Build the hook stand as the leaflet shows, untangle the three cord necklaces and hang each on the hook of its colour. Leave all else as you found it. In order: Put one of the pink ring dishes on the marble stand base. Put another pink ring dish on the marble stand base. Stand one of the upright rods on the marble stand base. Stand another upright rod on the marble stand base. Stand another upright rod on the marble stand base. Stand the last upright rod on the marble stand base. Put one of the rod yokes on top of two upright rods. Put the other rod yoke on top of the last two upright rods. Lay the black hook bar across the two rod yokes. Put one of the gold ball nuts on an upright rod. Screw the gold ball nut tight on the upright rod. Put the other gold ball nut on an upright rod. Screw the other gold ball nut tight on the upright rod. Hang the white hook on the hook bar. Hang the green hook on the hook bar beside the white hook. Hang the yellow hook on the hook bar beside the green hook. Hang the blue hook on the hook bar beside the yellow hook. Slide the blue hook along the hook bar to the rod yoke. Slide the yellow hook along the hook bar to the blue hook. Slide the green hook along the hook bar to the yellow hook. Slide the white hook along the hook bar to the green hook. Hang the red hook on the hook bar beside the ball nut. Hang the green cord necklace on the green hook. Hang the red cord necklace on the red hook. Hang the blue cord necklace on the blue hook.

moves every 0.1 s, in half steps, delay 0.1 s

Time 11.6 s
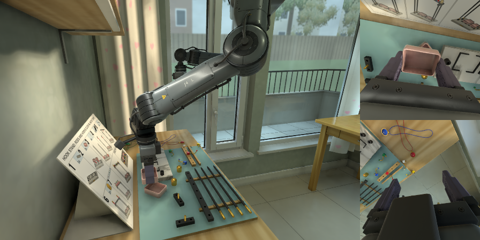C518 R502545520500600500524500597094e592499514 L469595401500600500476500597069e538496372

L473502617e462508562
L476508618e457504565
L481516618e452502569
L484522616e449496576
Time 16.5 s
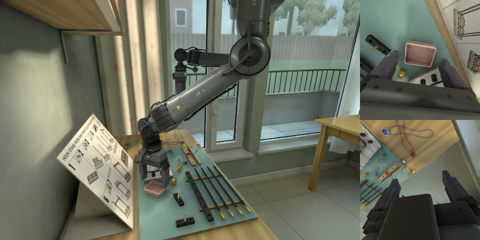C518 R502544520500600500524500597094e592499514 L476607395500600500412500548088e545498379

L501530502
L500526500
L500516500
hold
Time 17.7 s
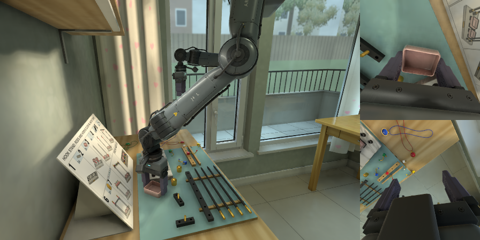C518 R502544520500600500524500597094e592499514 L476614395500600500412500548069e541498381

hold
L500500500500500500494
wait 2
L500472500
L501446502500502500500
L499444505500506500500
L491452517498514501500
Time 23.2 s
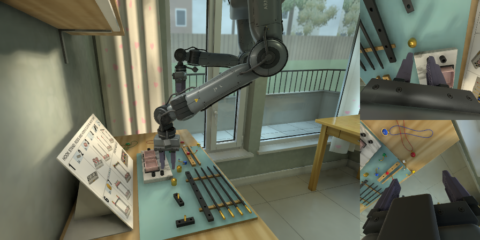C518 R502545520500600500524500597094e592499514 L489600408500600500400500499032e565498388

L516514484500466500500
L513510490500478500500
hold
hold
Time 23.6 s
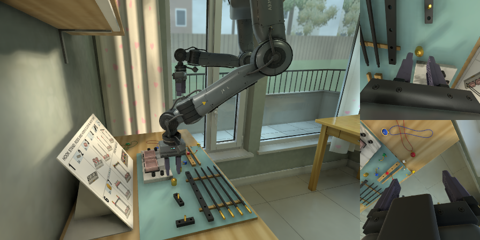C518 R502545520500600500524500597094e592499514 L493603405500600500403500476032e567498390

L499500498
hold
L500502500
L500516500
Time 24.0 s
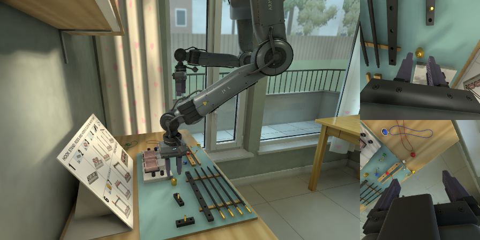C518 R502544520500600500524500597094e592499514 L493603405500600500403500476032e567498390

L500532500
L500536500e478506510
L498534501
L500530500
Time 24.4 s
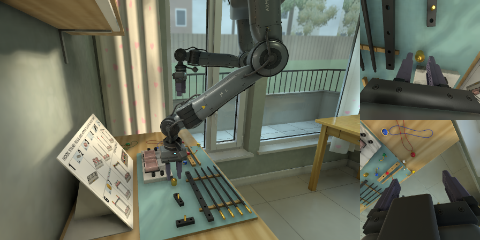C518 R502545520500600500524500597094e592499514 L493611405500600500403500476032e562499392

L500526500
hold
L500504500
hold
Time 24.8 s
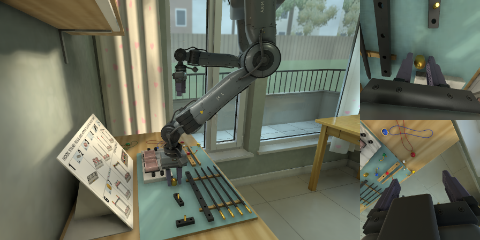C518 R502544520500600500524500597094e592499514 L493614405500600500403500476032e560499392

L500500500500498500482
hold
hold
hold
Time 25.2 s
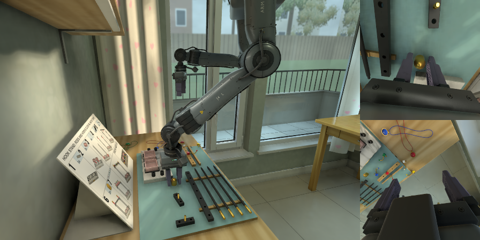C518 R502544520500600500524500597094e592499514 L493614405500600500403500475024e560499392

hold
hold
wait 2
L503486498
L506472494
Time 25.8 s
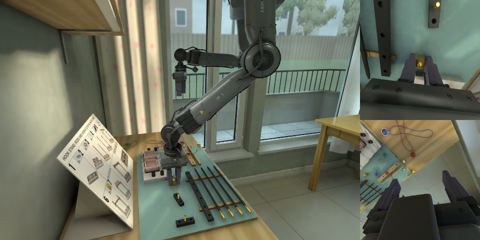C518 R502544520500600500524500597094e592499514 L493613405500600500403500475022e561499392

L512480488
L516498484
L514516487
L508524493500500500510
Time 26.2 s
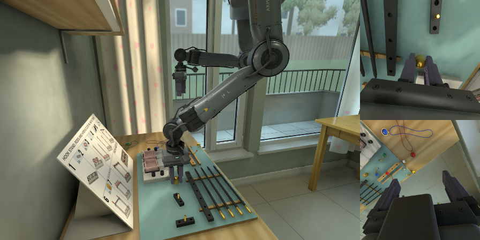C518 R502545520500600500524500597094e592499514 L496613402500600500403500475022e564499391

L502516499500500500509
hold
hold
hold
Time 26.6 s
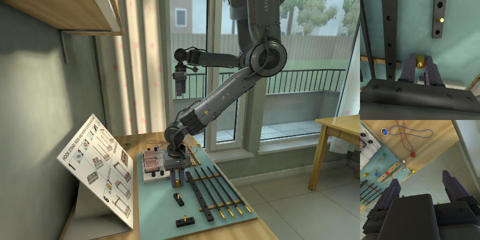C518 R502544520500600500524500597094e592499514 L496614402500600500403500475031e563499391

hold
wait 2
L499478498
L502458496497500499491
L513460486492502498500
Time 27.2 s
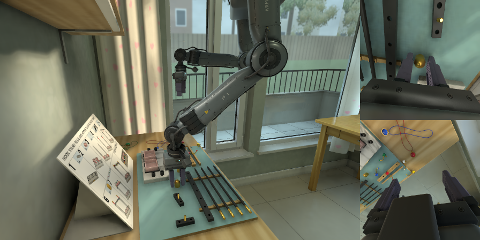C518 R502544520500600500524500597094e592499514 L496611402500600500403500475031e566498390

L523470473488502495500
L543472450477502492500
L564472431468500489500
L583476419460500486500
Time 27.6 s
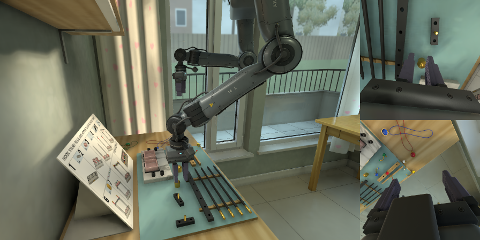C518 R502544520500600500524500597094e592499514 L505603391506598483403501476022e573495380

L591484417457500486500
L591500417459500489500e487482434
L583514419461500493500e478490458
L563518438469500495500
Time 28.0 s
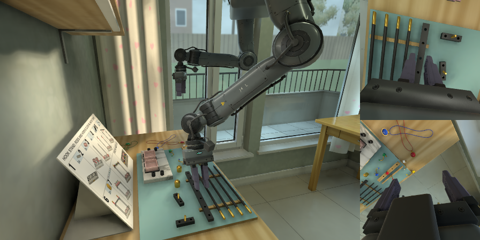C518 R502544520500600500524500597094e592499514 L525602373513588454403502476022e571491365

L539516456478500499500
L519510477
L503502494497500499500
hold
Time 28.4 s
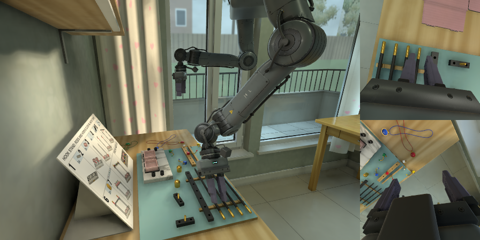C518 R502545520500600500524500597094e592499514 L530604367514583445403500476022e568491364

L499500503
hold
hold
L501520502
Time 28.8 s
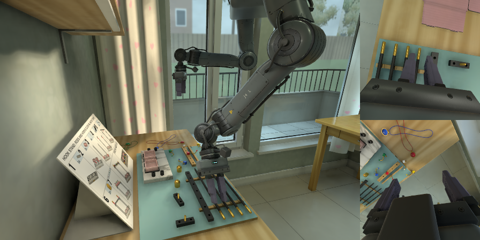C518 R502544520500600500524500597094e592499514 L530604367514583445403500476022e568491364

L504538502
L505540504
L501532502
L500520500
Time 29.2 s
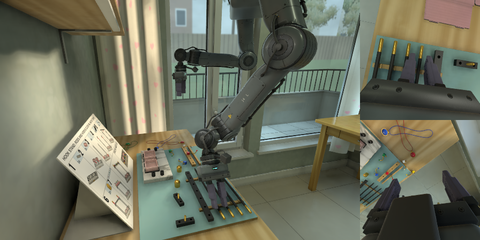C518 R502544520500600500524500597094e592499514 L531611368514583445403500476022e566494370

hold
hold
L499498498500500500478
hold
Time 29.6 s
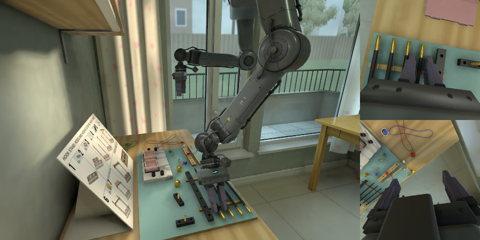C518 R502544520500600500524500597094e592499514 L531613368514583445403500476022e565495371

L500500500
hold
hold
hold
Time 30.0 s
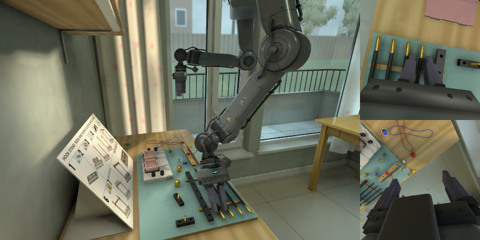C518 R502544520500600500524500597094e592499514 L531613368514583445403500476015e565495371

hold
hold
hold
hold
L500476500
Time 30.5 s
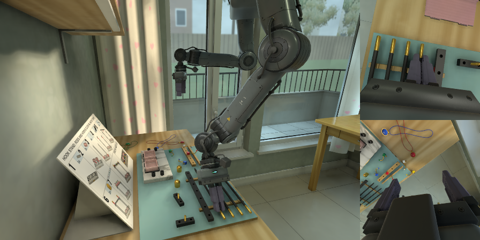C518 R502544520500600500524500597094e592499514 L531612368514583445403500476007e565495371

L499452503
L493448508503500505500
L484456523505500513500
L472464544509498520500
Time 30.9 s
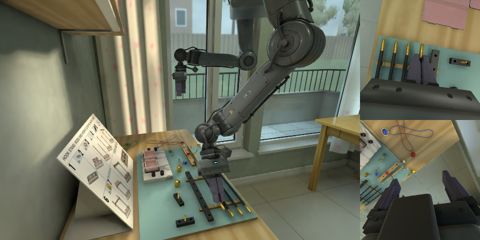C518 R502545520500600500524500597094e592499514 L528602371508585448403494475007e569491363

L462468562513498530500
L449464579518496538500
L440462593522496545500
L433462599524496546500e498506513
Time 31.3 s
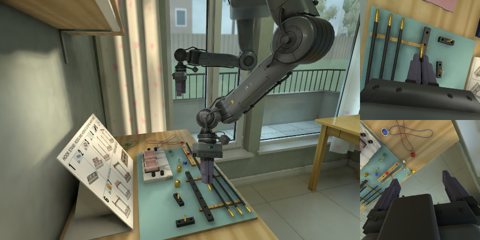C518 R502545520500600500524500597094e592499514 L517594390483590461410470470007e568490360

L431464600526496545500
L431470600531496542500
L429476601538496538500
L425484602542498533500
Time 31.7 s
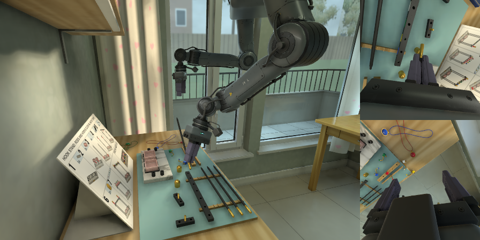C518 R502545520500600500524500597094e592499514 L501588412457589483423454457007e569492365

L424488604548500530500
L423494603551500524500
L425500602552500518500
L424504600552500514500
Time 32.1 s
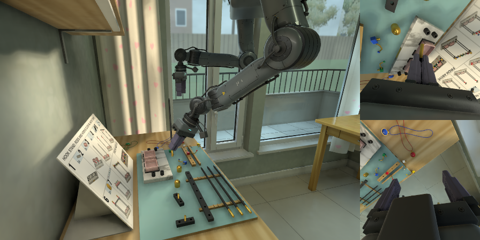C518 R502544520500600500524500597094e592499514 L484587435442580514431461440007e567494370

L424508600552502509500
L425512597551504505500
L425514594549504501500
L431516589547504498500
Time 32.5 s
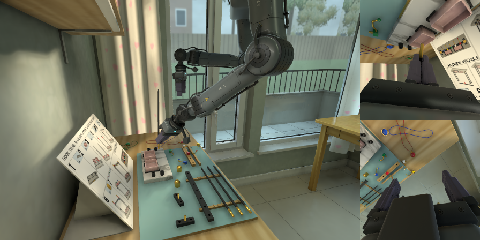C518 R502545520500600500524500597094e592499514 L470589453439569540431480431007e556498380

L438516580542506496500
L450520561533504497500
L465522543522502499500
L481528527511502498500
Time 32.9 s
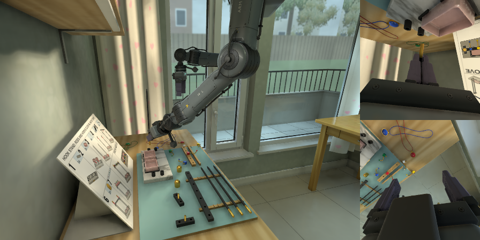C518 R502544520500600500524500597094e592499514 L458592468441557558429498430007e541500392

L489530513
L494520506
L498508501500500500500
hold
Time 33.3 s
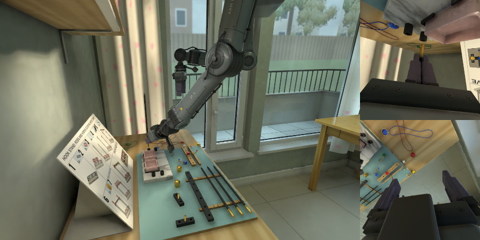C518 R502544520500600500524500597094e592499514 L457597470442556559429500430007e535499398

hold
hold
L500504500
L500510500
L500510500
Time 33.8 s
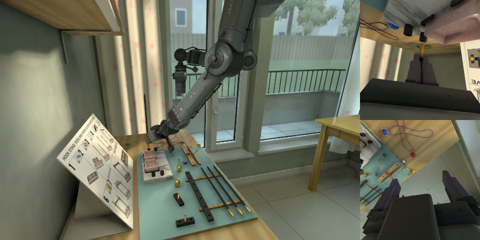C518 R502545520500600500524500597094e592499514 L457598470442556559429500430007e535499399

L500512500
L500512500
L500512500
L500516500
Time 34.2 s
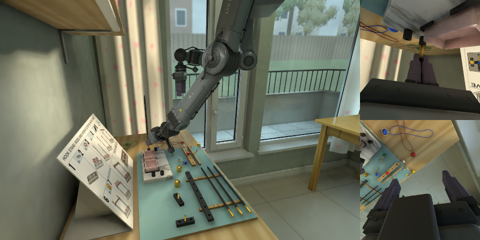C518 R502545519500600500524500597094e592499514 L457599470442556559428500430007e533498401

L500522500
L498518501
L499510498
L500510500
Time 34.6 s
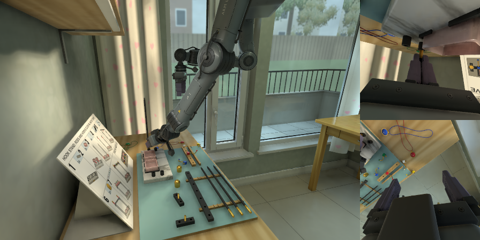C518 R502544520500600500524500597094e592499514 L457602470442556559428500430007e529497405

L502516499
hold
hold
hold
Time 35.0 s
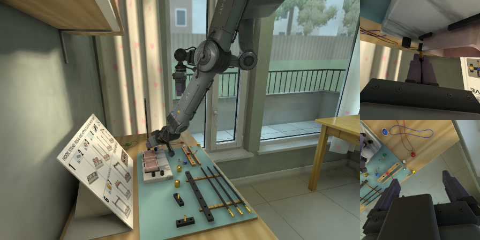C518 R502545519500600500524500597094e592499514 L457603470441554560428500430007e528496407

L499508498
L500504500495500496513
L498502501
hold
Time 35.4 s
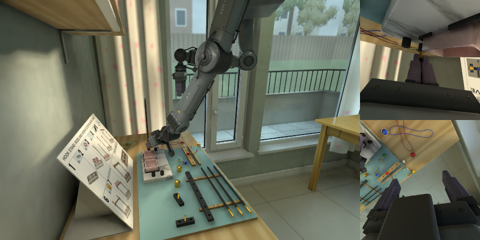C518 R502545520500600500524500597094e592499514 L457603470442555560428500430009e529497405

L498502501
L500500500
hold
hold
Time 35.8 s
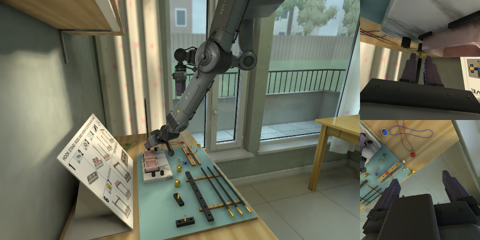C518 R502544520500600500524500597094e592499514 L457603470442556559428500430020e529497405

hold
L518490480
L539478459499500498503
L557476439493502495500
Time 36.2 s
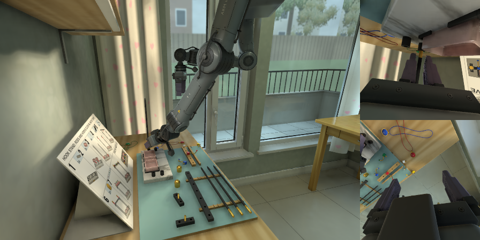C518 R502544520500600500524500597094e592499514 L461601465443557559428500430020e537499396

L556472437484504493500
L561474430475506489500
L567478420468508484500e558482404
L572480414464510482500e545474407
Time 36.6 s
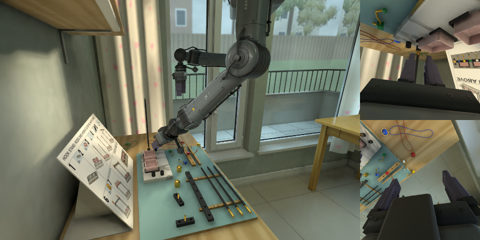C518 R502544520500600500524500597094e592499514 L473596452449569551426495433023e553497375

L575484410461510481500
L581492409459510478500
L582498406457512474500
L581502404456514472500
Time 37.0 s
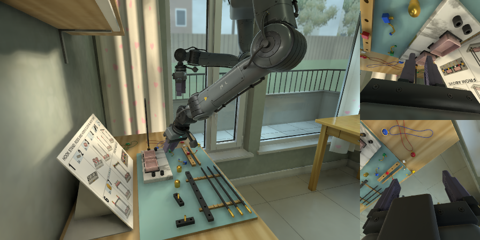C518 R502544520500600500524500597094e592499514 L492593429468591527418488443023e560491359

L583508403456514472500
L584514402456512472500
L582516402455514471500
L579518401456514472500
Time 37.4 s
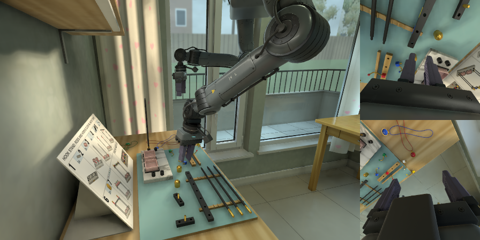C518 R502544520500600500524500597094e592499514 L509594410487599501412488454023e561487351

L576522400456514472500
L575526398457512474500
L569528400458512476500
L565528404460512479500
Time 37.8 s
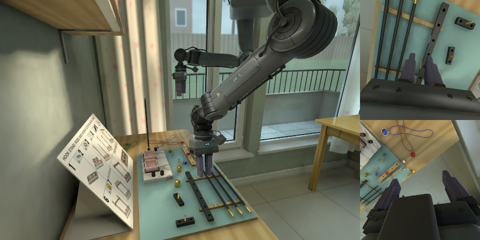C518 R502544520500600500524500597094e592499514 L525599388505595469406494467023e560486350

L558524413466512481500
L542518434475508485500
L526512457482506489500
L512506481
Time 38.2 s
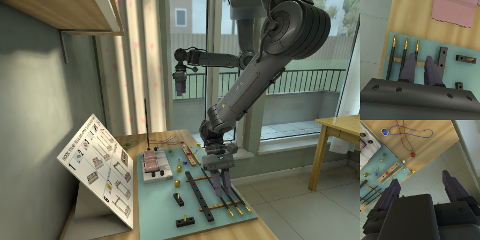C518 R502544520500600500524500597094e592499514 L536604370513584448403499475023e557487351

L504502495497500499500
hold
hold
L501518502
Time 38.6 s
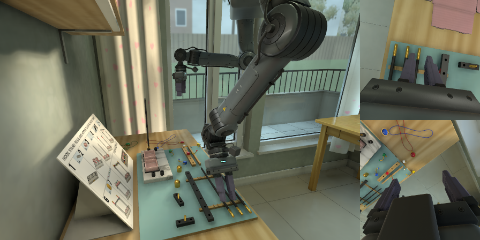C518 R502544520500600500524500597094e592499514 L537604369513583445403500476023e557487351

L502538503500502500500
L503542505
L501534502
L500518500
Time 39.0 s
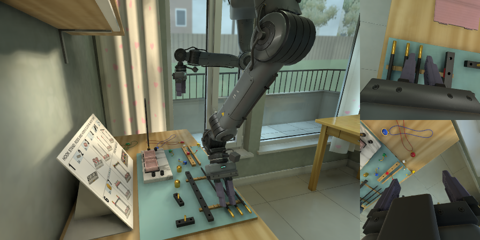C518 R502544520500600500524500597094e592499514 L538612369513582445403500477023e554491357

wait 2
L500500500500500500477
hold
L500500500
hold
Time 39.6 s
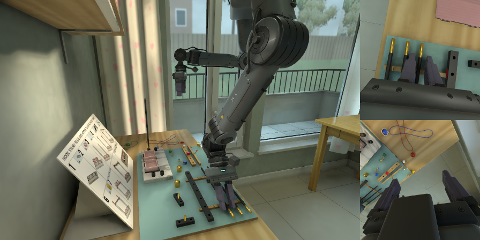C518 R502544520500600500524500597094e592499514 L538613369513582445403500477023e554491358

hold
hold
hold
hold
hold
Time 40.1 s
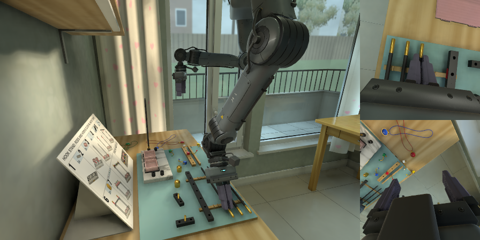C518 R502544520500600500524500597094e592499514 L538613369513583445403500476007e554491358

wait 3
L500476500
L499454503
L493450508504498502500
L483458522507496505500
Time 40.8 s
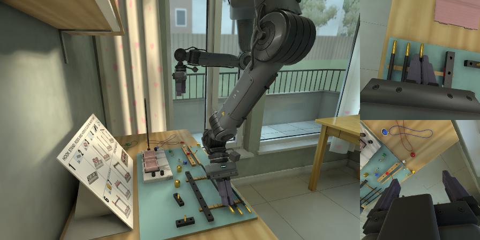C518 R502545520500600500524500597094e592499514 L537607370513583445403499476007e556487352

L468468544512494512500
L457474565517490518500
L443474582524488521500
L436472593527488523500
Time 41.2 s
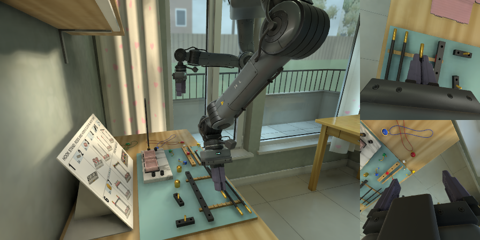C518 R502544520500600500524500597094e592499514 L530599381507589455405493470007e557486350

L432474598528488525500
L430476599531488526500
L428478600536488526500
L430480599537490527500
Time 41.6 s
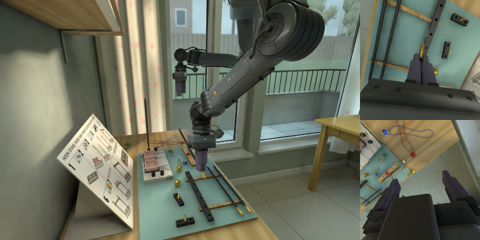C518 R502544520500600500524500597094e592499514 L513593405491598480411483457007e555488352

L428482600539490528500
L428484602542492529500
L426486603542492529500
L428490602544492528500
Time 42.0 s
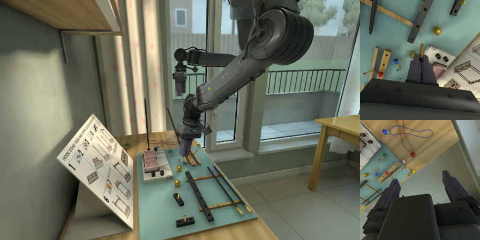C518 R502545520500600500524500597094e592499514 L499590425473596505418480447007e552490356

L428494602546492527500
L428498600545492525500
L429502601545494522500
L430508599547496521500
